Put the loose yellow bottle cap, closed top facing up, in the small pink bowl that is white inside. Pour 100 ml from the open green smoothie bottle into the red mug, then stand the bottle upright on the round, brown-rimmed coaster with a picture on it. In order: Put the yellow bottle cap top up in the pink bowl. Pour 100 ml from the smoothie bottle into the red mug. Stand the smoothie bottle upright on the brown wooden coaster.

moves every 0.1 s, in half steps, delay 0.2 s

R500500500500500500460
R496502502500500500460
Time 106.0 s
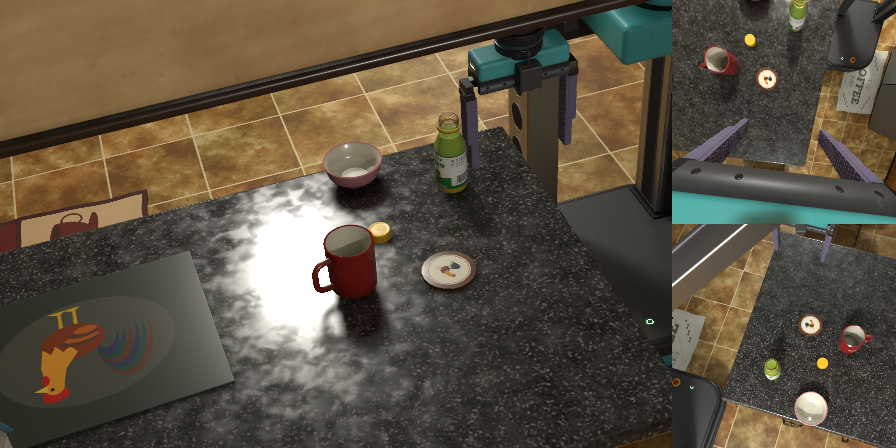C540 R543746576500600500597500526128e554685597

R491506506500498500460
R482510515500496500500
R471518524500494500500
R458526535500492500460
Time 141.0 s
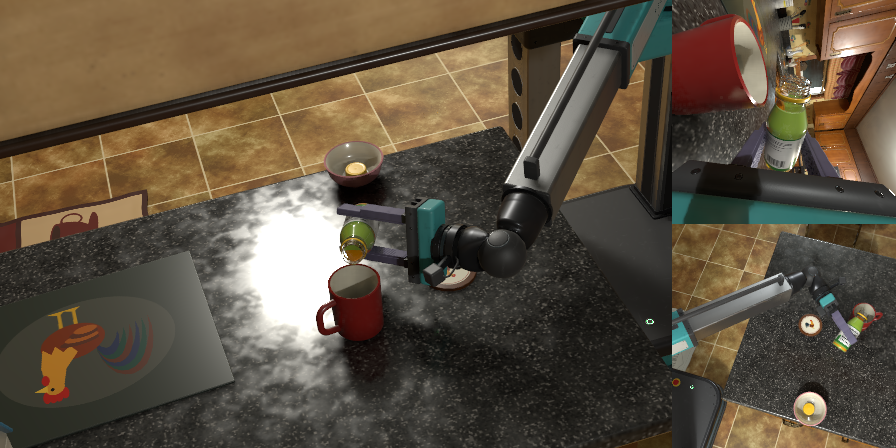C540 R474793599412512546504405531054e547781588

hold
hold
hold
hold
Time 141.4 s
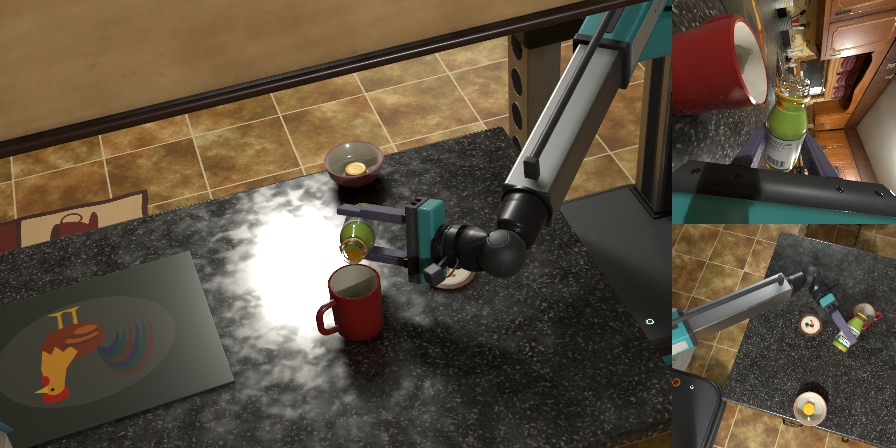C540 R474793599412512546504405531054e547781588

hold
hold
hold
hold
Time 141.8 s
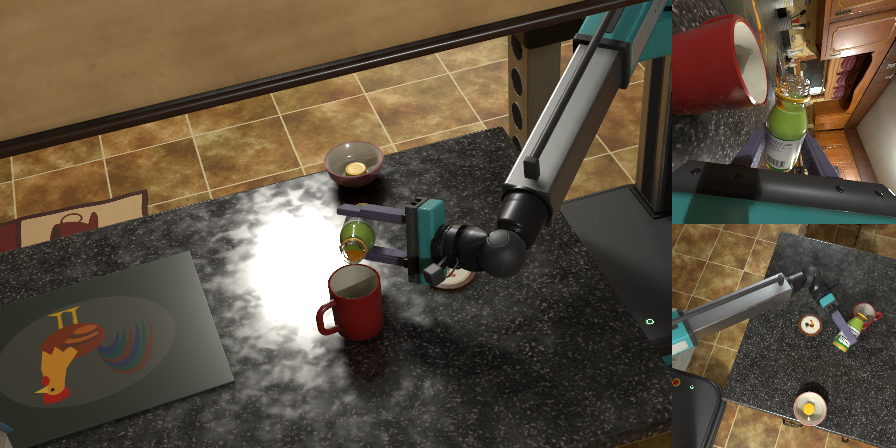C540 R474793599412512546504405531054e547781588

hold
hold
hold
hold
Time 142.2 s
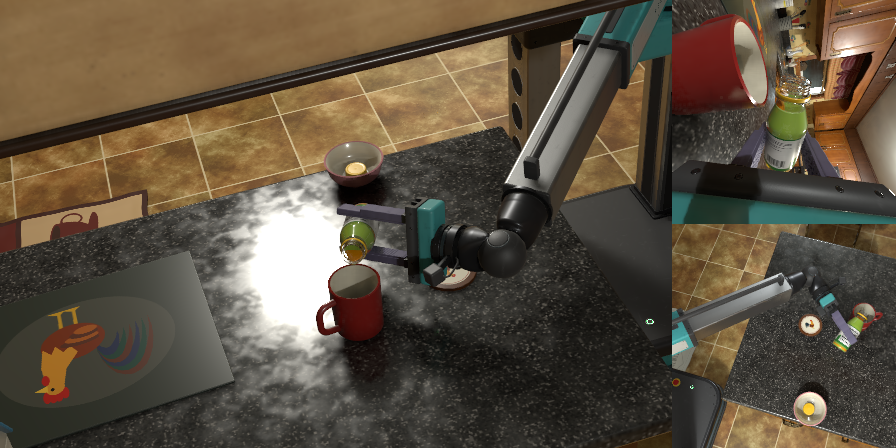C540 R474793599412512546504405531054e547781588

hold
hold
hold
hold
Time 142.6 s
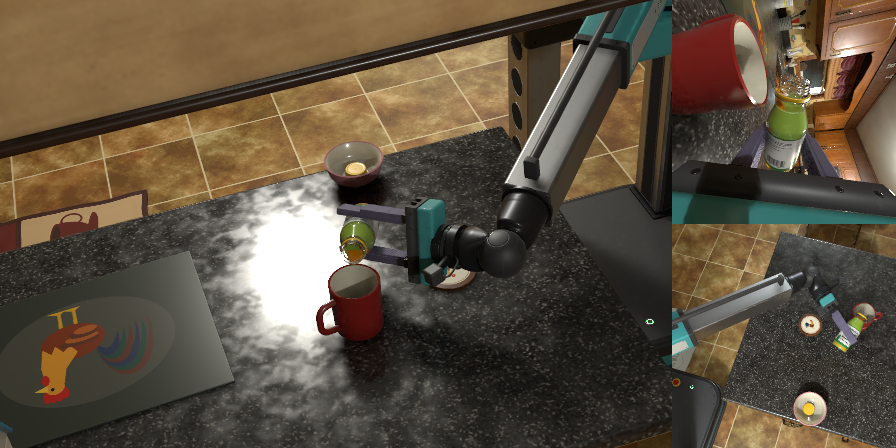C540 R474793599412512546504405531054e547781588

hold
hold
hold
hold
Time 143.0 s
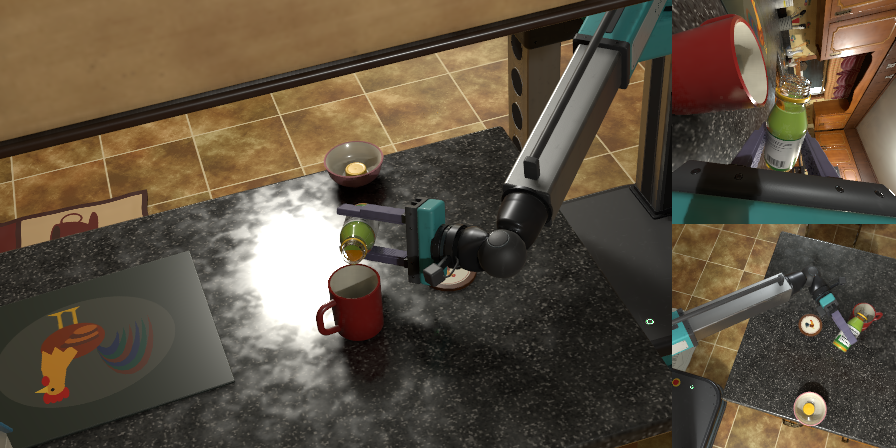C540 R474793599412512546504405531054e547781588

hold
hold
hold
hold
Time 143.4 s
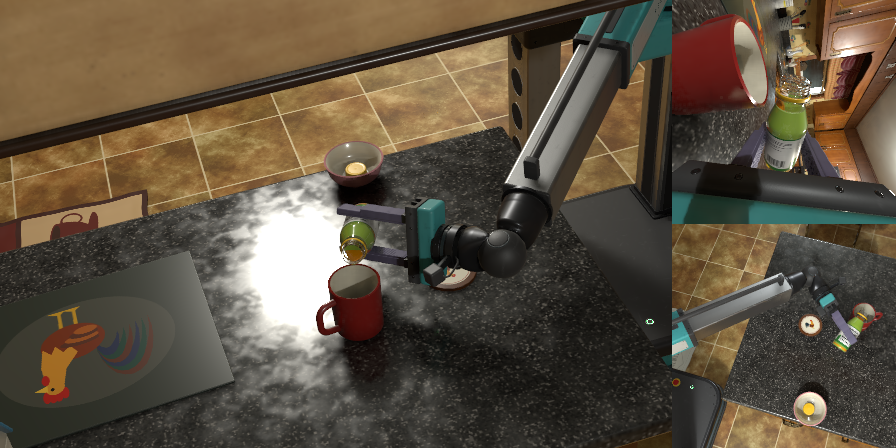C540 R474793599412512546504405531054e547781588

hold
hold
hold
hold
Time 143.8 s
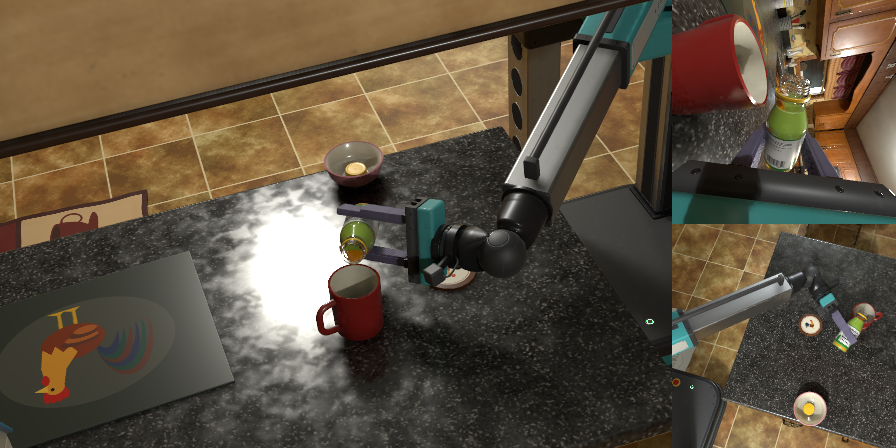C540 R474793599412512546504405531054e547781588

hold
R502496501503500499500
R501496503
R499494502504500500500
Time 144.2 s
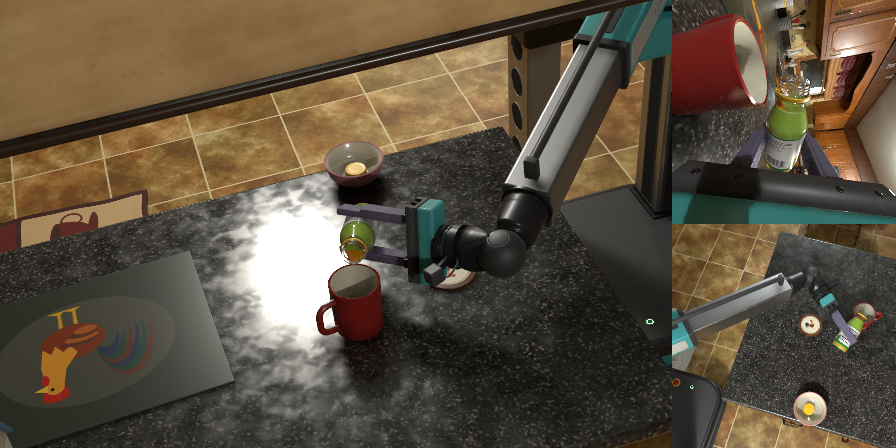C540 R474793599412511546504405530054e547781588

R500494500504500500500
R500496500505500499500
R500496500505500499500
R502496501504500500500
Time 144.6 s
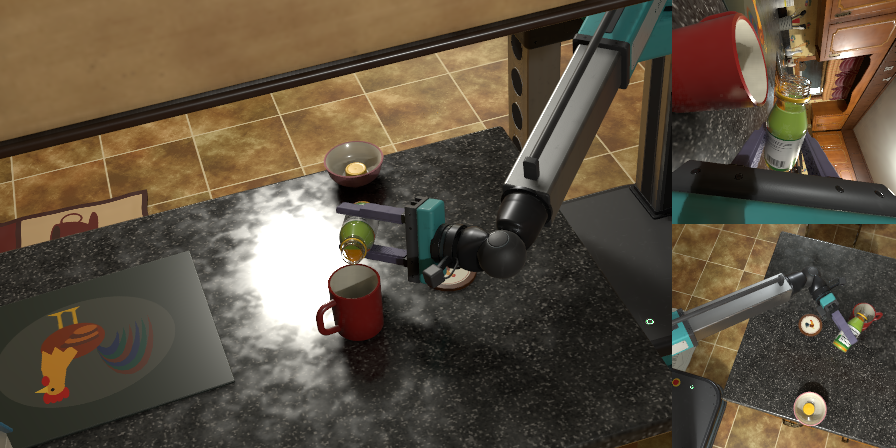C540 R474793599412510547503404527054e547782588

R502496501504500500500
R502494501505500499500
hold
R500494500503500499500
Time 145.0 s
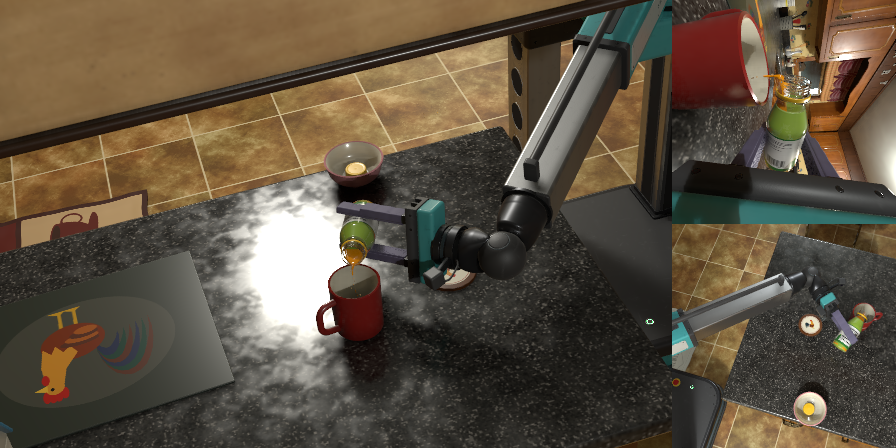C540 R474792599412509547503403524054e547782588

R500494500504500500500
hold
R500496500503500499500
R502496501503500499500
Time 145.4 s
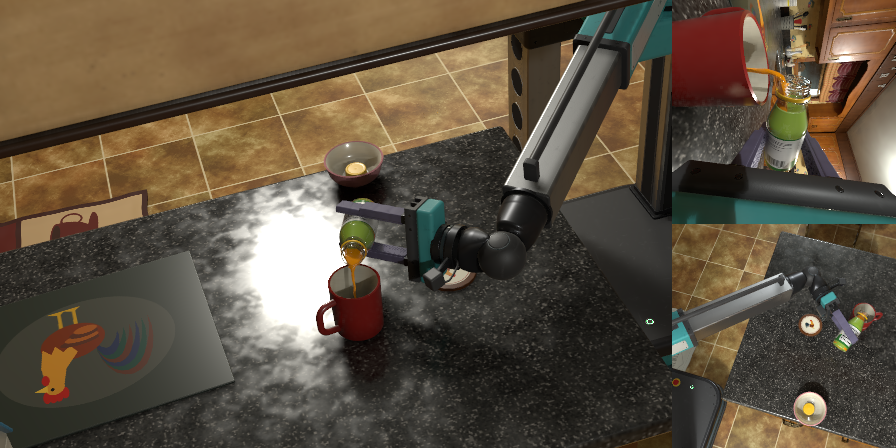C540 R474792599412508547503402521054e547782588

hold
R502498501502500501500
R499498502
hold
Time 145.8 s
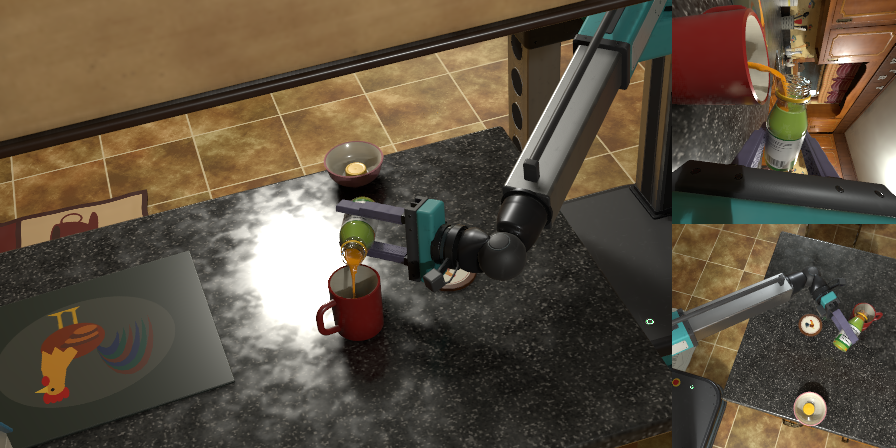C540 R474791600412507548502402519054e547782588

hold
hold
hold
hold
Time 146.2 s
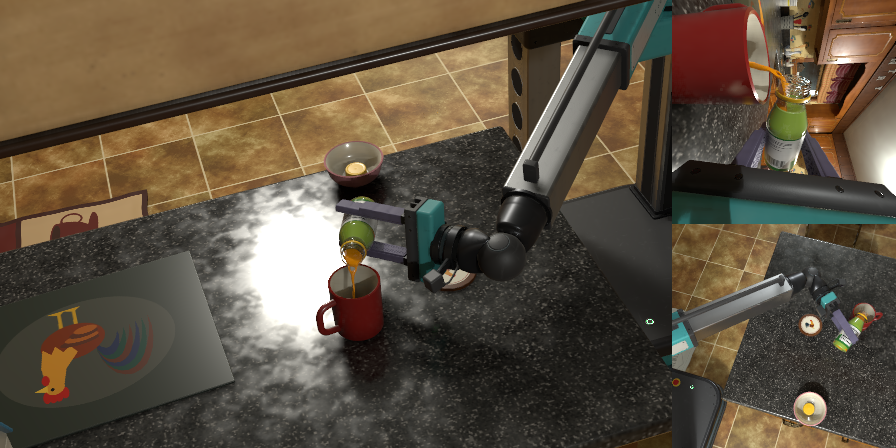C540 R474791600412507548503402518054e547783588

hold
hold
hold
hold
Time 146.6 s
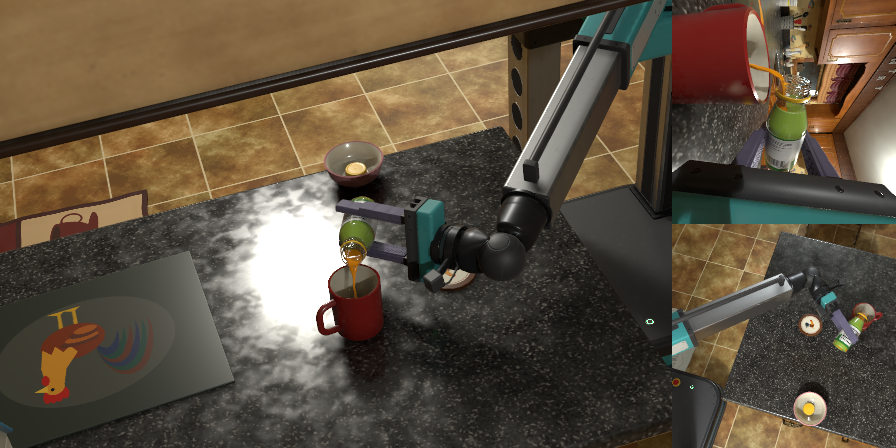C540 R474791600412507548503402519054e547783588

hold
hold
hold
hold
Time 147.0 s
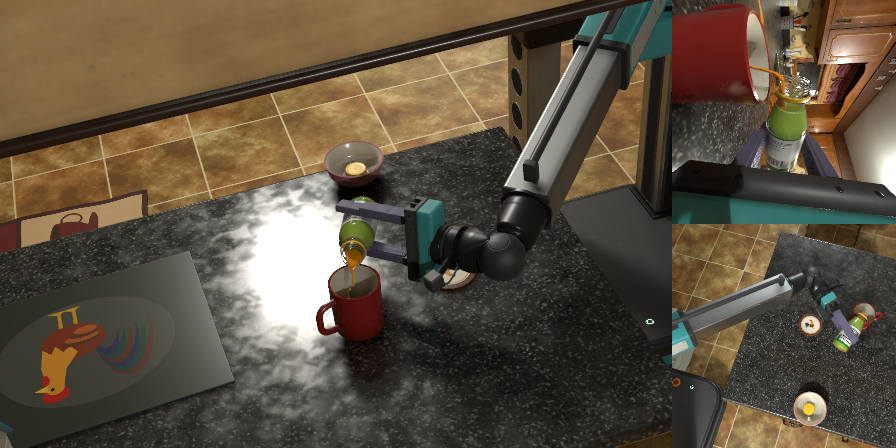C540 R474791600412507548503402519054e547783588

hold
hold
hold
hold
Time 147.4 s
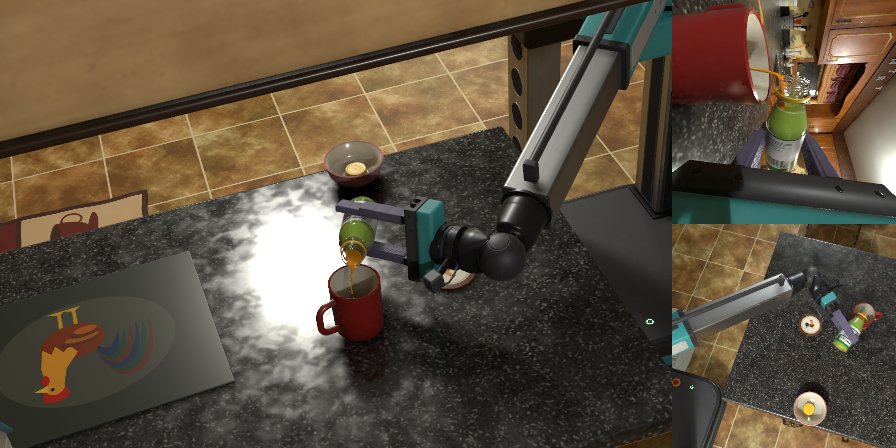C540 R474791600412507548503402519054e547783588

hold
hold
hold
hold
